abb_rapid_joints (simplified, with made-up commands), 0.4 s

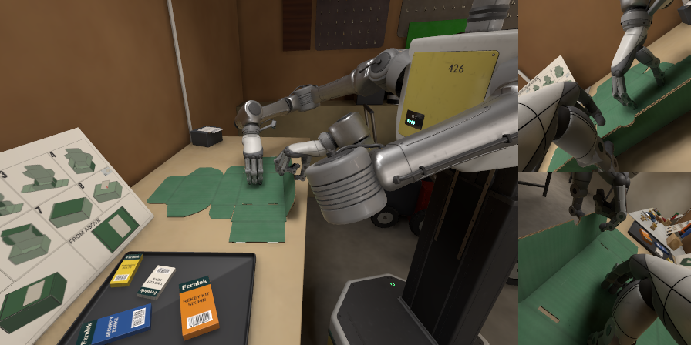R joints 31 67 -38 96 -75 63 117, 521 -274 866, 1 3 -100, 15 99 3, 71, tips 12 8 134, 25 95 135, 6 95 134, -11 95 131. L joints 71 11 -97 125 9 -109 112, 444 -150 911, 33 -8 -94, -91 22 -34, 15, tips 16 -29 122, 18 -73 123, 6 -47 80, -11 -43 72. Torso joints 705. Camera 636 527 1263, -14 -89 -43, -98 17 -4
T_ROB_R: MoveAbsJ [30.7,66.6,-38.4,96.1,-75.3,62.9,117.4], v10, fine, tool0;
T_ROB_R: g_MoveTo 70.9;
T_ROB_R: Set_thumb [11.6,7.7,133.7];
T_ROB_R: Set_index [25.0,94.8,134.9];
T_ROB_R: Set_middle [6.2,94.7,134.4];
T_ROB_R: Set_ring [-11.0,95.3,131.2];
T_ROB_L: MoveAbsJ [71.4,10.8,-97.0,124.8,8.9,-109.4,111.6], v10, fine, tool0;
T_ROB_L: g_MoveTo 14.6;
T_ROB_L: Set_thumb [16.1,-28.9,121.8];
T_ROB_L: Set_index [17.9,-72.6,123.1];
T_ROB_L: Set_middle [6.4,-46.7,80.1];
T_ROB_L: Set_ring [-10.9,-43.4,71.7];
Set_torso [705.2];

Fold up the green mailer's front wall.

T_ROB_R: MoveAbsJ [30.7,66.3,-39.4,95.6,-76.5,62.9,117.9], v20, fine, tool0;
T_ROB_R: g_MoveTo 69.0;
T_ROB_R: Set_thumb [11.6,9.8,134.1];
T_ROB_R: Set_index [25.0,93.1,135.2];
T_ROB_R: Set_middle [6.3,94.1,135.6];
T_ROB_R: Set_ring [-11.0,95.1,131.2];
T_ROB_L: MoveAbsJ [71.4,10.4,-97.8,124.7,8.2,-109.9,111.9], v10, fine, tool0;
T_ROB_L: g_MoveTo 14.4;
T_ROB_L: Set_thumb [16.1,-28.9,122.8];
T_ROB_L: Set_index [17.8,-72.7,123.2];
T_ROB_L: Set_middle [6.3,-46.8,80.8];
T_ROB_L: Set_ring [-10.9,-43.4,71.8];
Set_torso [704.3];
